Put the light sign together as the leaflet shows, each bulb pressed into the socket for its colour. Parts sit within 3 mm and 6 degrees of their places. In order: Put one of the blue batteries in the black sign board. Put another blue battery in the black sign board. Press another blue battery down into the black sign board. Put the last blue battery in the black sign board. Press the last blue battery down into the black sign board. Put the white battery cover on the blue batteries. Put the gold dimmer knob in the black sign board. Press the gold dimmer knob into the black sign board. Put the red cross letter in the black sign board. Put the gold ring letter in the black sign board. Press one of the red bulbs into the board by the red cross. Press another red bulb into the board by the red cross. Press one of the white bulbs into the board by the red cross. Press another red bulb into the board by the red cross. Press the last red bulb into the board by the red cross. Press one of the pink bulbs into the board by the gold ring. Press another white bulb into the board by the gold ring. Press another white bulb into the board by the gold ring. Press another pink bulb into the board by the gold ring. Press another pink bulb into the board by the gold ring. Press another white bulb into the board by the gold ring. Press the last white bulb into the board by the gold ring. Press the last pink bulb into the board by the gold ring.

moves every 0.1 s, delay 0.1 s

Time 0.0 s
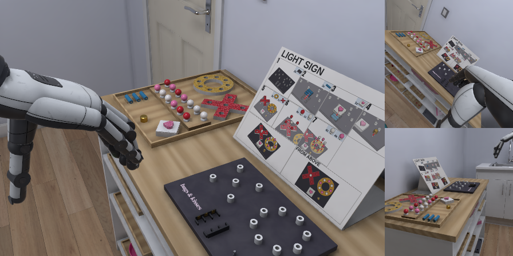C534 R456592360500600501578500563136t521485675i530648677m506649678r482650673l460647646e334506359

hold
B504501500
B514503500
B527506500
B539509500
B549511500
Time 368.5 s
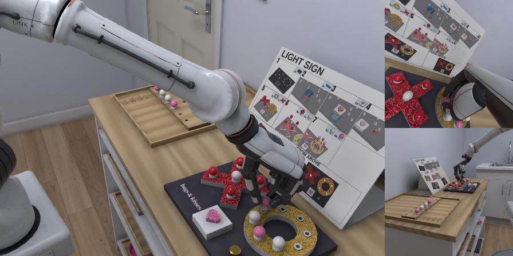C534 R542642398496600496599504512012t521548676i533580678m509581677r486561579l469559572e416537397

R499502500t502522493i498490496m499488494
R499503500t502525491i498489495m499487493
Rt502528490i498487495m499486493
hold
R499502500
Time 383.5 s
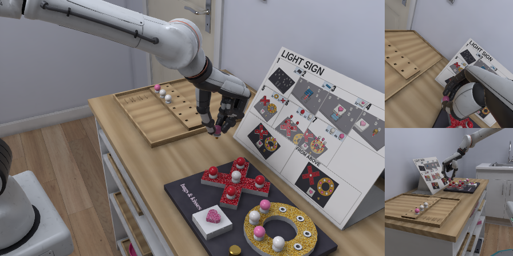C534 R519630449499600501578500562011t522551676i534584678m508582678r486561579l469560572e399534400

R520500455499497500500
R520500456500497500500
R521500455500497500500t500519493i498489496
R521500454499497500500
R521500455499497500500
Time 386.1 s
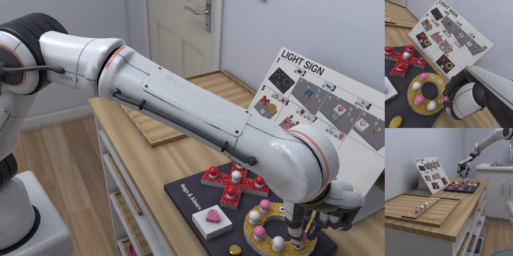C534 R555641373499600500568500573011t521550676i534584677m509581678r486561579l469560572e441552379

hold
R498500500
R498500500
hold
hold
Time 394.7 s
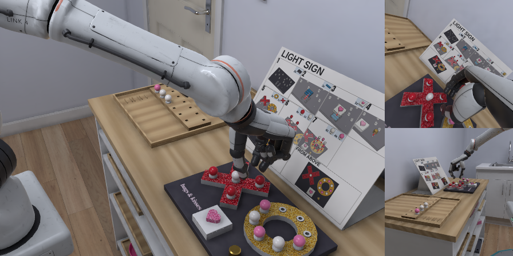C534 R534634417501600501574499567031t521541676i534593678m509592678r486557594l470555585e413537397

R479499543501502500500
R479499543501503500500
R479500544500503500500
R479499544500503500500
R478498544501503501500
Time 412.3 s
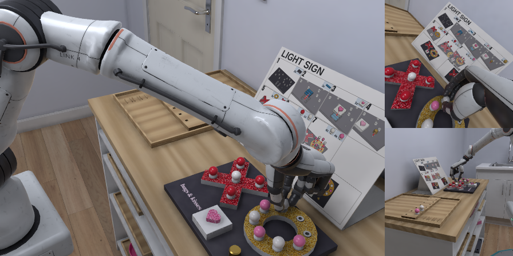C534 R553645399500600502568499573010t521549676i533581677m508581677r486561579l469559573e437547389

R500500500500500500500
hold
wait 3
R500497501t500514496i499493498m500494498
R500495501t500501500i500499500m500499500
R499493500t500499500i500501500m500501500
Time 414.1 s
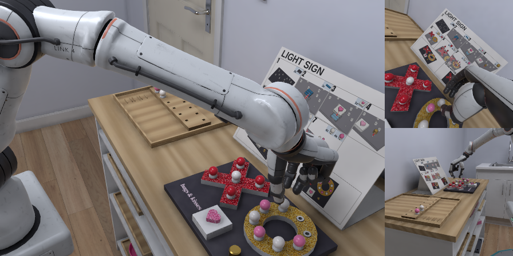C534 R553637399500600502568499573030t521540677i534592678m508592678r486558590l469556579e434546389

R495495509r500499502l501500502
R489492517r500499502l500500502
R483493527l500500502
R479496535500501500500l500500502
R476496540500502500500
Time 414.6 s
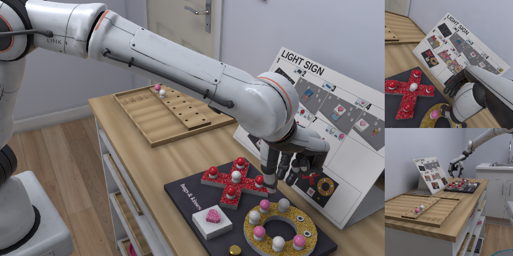C534 R549635406500600502568499573030t521540677i534592678m508592678r486557594l469556583e430543392

R475495541500503500500l501499501
R474496541500503500500
R475497540500503500500
R475497540500503500500
R473498542500503500500
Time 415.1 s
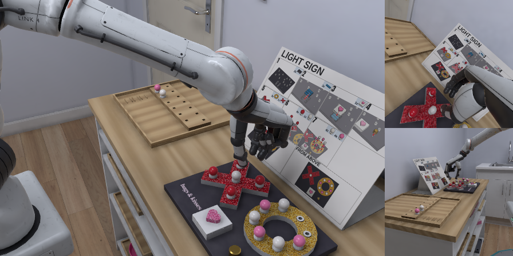C534 R535634428500600501572499570030t521540677i534592678m508592678r486557594l470555584e415537399

R473499541501503500500
R473499540501503500500
R474499541500503501500
R475499541500503501500
R476499543501503500500
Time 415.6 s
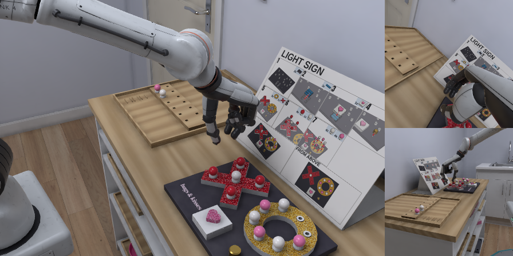C534 R521634451500600501576500565030t521540677i534592678m508592678r486557594l470555584e403534401

R476499542501503500500
R476499542501503500500
R477499542501503500500
R477500543501503500500
R478501542500504501500
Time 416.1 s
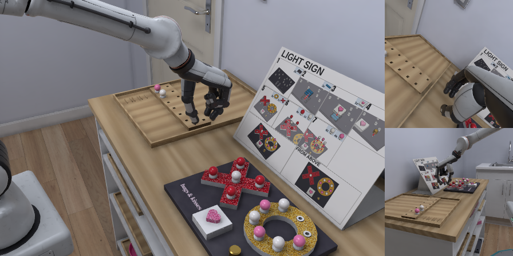C534 R508634474500600501580499560030t521540677i534592678m508592678r486557594l470555584e398534402

R478501543500504501500
R479500543501503500500
R479500543501503500500
R479501543501503500500
R480502543501503500500
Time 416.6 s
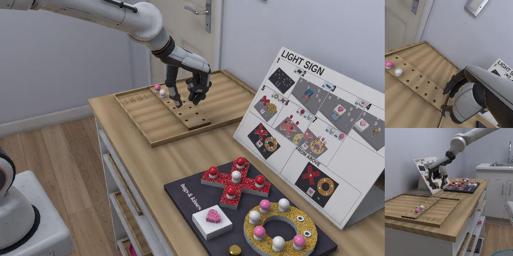C534 R496634498500600500584500554030t521540677i534592678m508592678r486557594l470555584e400535408

R480503542501503501500
R479503542501503501500
R478504541501502500500
R478504542
R479505540
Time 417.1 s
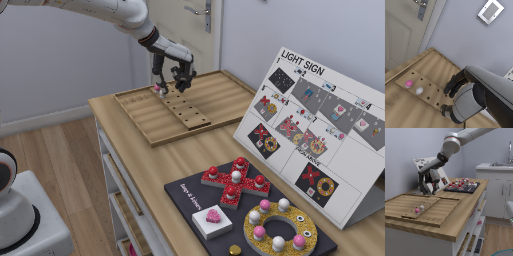C534 R484636521500600500587500549030t521540677i534592678m508592678r486557594l470555584e404537419

R483508533
R486511527501500500500
R491514516
R495514507
R498508501
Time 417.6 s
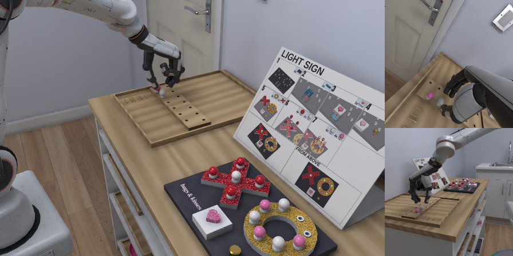C534 R475642538500600500587500549030t521540677i534592678m508592678r486557594l470555584e406541431

R499501499
hold
hold
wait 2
R500499498
R501499497
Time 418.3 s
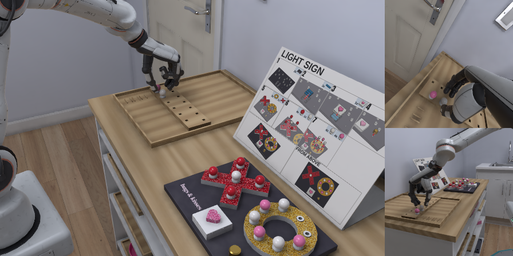C534 R475644539500600501587500549030t521540677i534592678m508592678r486557594l470555584e406542431

hold
hold
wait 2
R500501498
R500503498
R499505499
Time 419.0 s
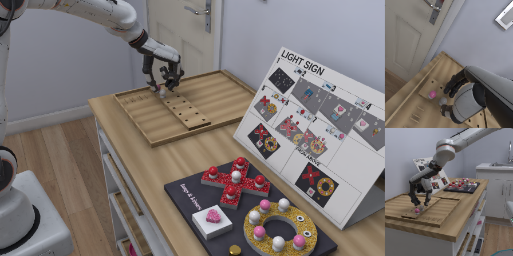C534 R475645539500600501587500549030t521540677i534592678m508592678r486557594l470555584e406541431

R499504500
R500504499
R500504499
R500504499
R499502499
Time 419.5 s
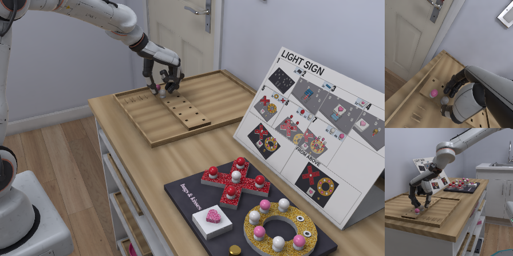C534 R475648539500600501587500549030t521540677i534592678m508592678r486557594l470555584e406542432

hold
hold
R500499498
hold
Rt500502500i500498500m500498500
Rt500505500i500495500m500495500
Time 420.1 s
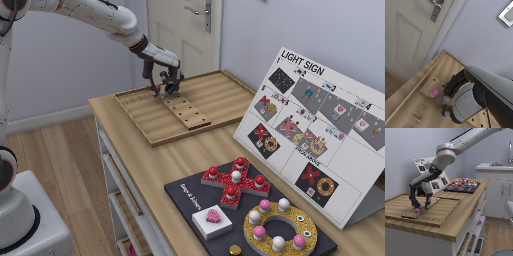C534 R475649539500600501587500549030t521540677i534592678m508592678r486557594l470555584e406542433

hold
Rt500505500i500495500m501495500
Rt500504500i500495500m501495500
Rt500504500i500495500m500495500
Rt500499500i500498500m500495500
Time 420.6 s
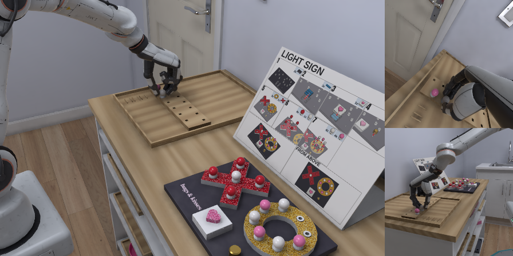C534 R475648539500600501587500549017t521547677i534585678m509585678r486557594l470555584e406542433

Rt501507498i499497499m499497499r500500499
Rt502516495i498493497m499495497r500500496l500501497
Rt502518494i498493497m499494496l501501496
Rt501515496r500500496
Ri499492498r500500496l501501496
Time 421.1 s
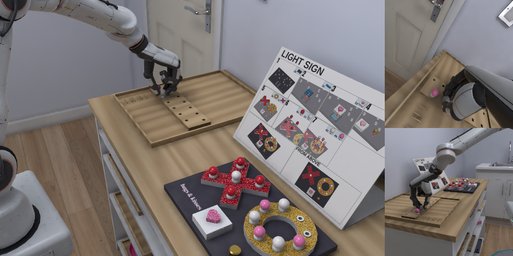C534 R475649539500600501587500549012t522549676i534584678m508583677r486557590l470556581e406542433

Rt501514496i499491498m500494498r500500496
Rt501515495r500501496l500501497
Rt501516495i498490497m500493497r500501496l500501497
Rt501517495m500492497r500501496l500501497
R500498499i498489496r500501496l500501497
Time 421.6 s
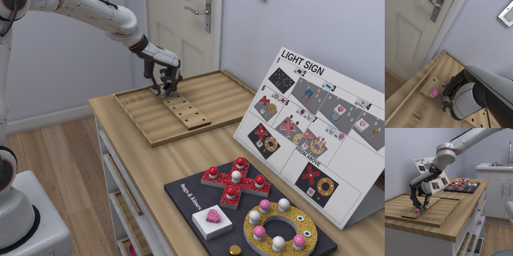C534 R475648539500600501587500549012t522550676i534584678m508582677r486558584l470558576e406542433

R499496499l500501497
R499494499t501518494r499502498
R500493498t501519494r499502498l500501499
R500493498m500492496
R500493499r500502499
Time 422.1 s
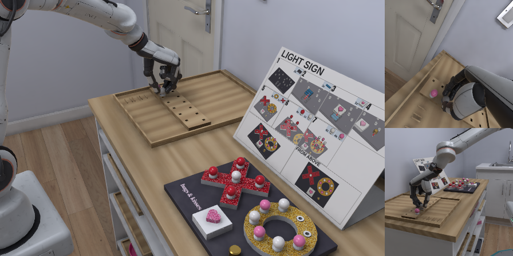C534 R475646538500600501587500549012t521550676i534583678m509582678r486560580l469560572e406542432

R499492499t501520493i497489496m500491496
R499492498
R500493498t501521493
R500493499i498488496
R500493499
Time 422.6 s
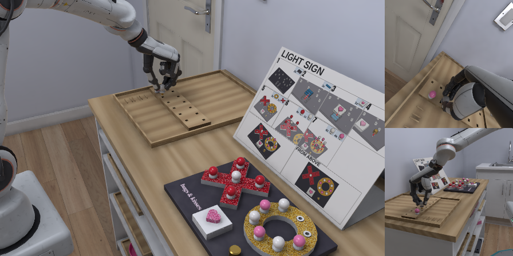C534 R475643538500600501587500549011t521550676i534583678m509582677r486561580l469560572e405541431

R500493499
R500493499
R500493499
R500494499
R500496499
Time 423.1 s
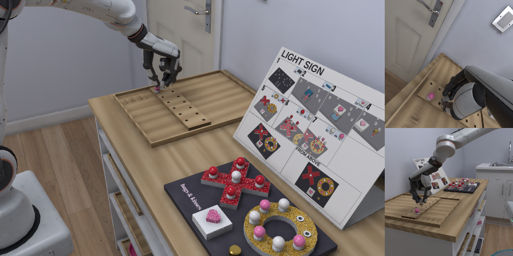C534 R475640539500600501587500549011t521550676i535583678m509582677r486561580l469560572e405541430

hold
hold
R503492491
R508485482
R515484471
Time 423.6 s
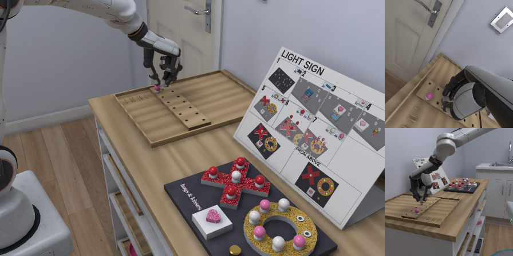C534 R476637537500600501587500549011t521550676i535583678m509582677r486561580l469560572e405540429

R519489463
R521492458500502500500
R521494457500503500500
R520495456499504500500
R520496454499504500500
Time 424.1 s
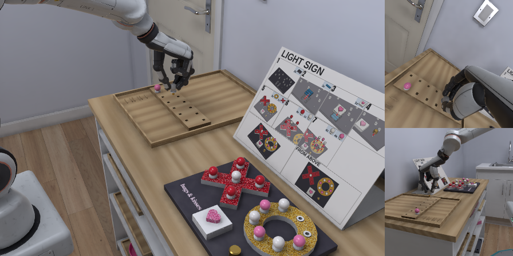C534 R487633516500600501589500546011t521550676i535583678m509582677r486561580l469560572e402536417

R520495455499504500500
R520494454499504500500
R519496455499504500500
R519498454499504500500
R519499456499504500500
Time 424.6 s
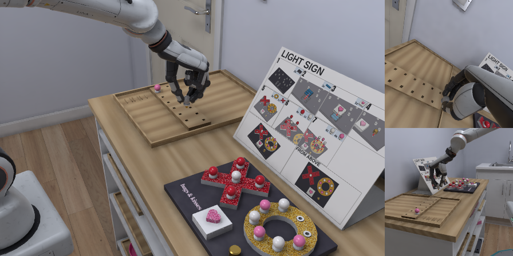C534 R498631491499600501592500540011t521550676i535583678m509582677r486561580l469560572e398534406

R520499456499504499500
R521499456499504499500
R521498456499504500500
R522497456499504500500
R523497456500504500500
